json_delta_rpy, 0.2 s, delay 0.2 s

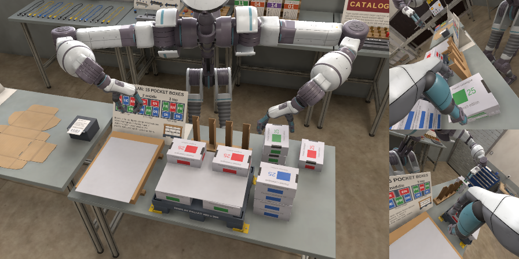R 474 -342 1087, 1 0 -100, -14 99 0, 31, tips 21 32 153, 30 83 155, 6 84 154. L 458 318 941, 2 0 -100, 7 100 0, 119, tips 22 14 151, 30 -125 155, 6 -130 154. Base. Camera 1657 38 2035, -74 -6 -67, -4 100 -5

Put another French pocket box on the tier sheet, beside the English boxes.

{"left": {"position": {"x": -0.5, "y": 0.8, "z": -1.2}, "rotation": {"roll": 0.0, "pitch": 0.1, "yaw": -0.3}}}
